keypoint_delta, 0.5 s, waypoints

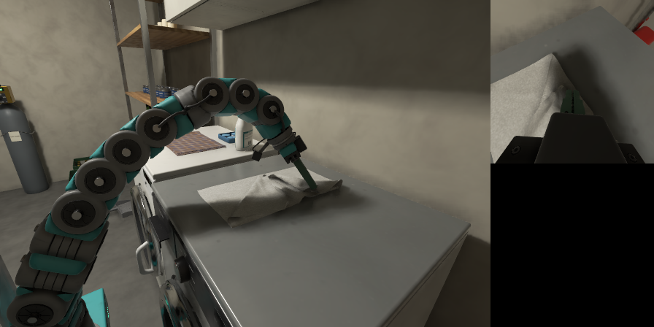R 187 271 548, 59 81 -7, -12 0 -99, 2. Camera 1155, 1 37 93, 100 -2 0

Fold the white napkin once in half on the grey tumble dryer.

R495488506509492500511492508
